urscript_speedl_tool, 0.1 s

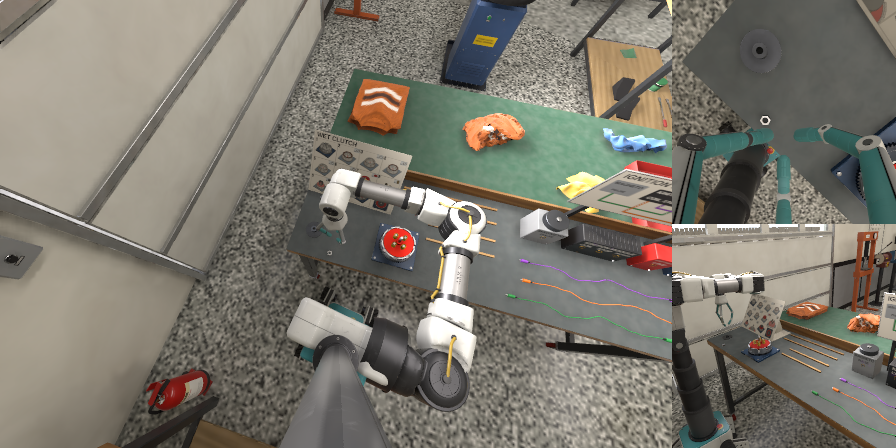R -5 958 340, 0 100 0, 100 0 0, 27, tips 0 -20 199, 17 10 199, -17 10 199. Base. Camera 1119, 0 93 37, 100 0 0

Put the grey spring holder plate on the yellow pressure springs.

speedl(in_tool([0.108, -0.098, 0.104, 0.00, -0.01, -0.54]), a=5)
rq_move(216)
set_thumb([0.000, 0.000, 0.000])
set_index([0.000, 0.000, 0.000])
set_middle([0.000, 0.000, 0.000])
set_base([0.000, 0.000, 0.00])
